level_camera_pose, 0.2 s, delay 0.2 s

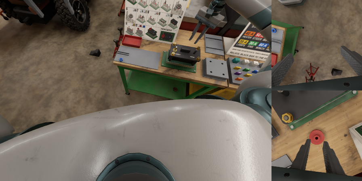R 410 470 563, 0 100 -1, -63 1 77, 33. L -369 261 489, 0 100 0, -98 0 -18, 128. Head -10 69. Camera 555, 0 93 36, 100 0 0
R603617391500600499437501577033 L408565372500600500402500482128 E500500

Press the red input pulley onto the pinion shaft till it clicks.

R603626391500600500437500577033
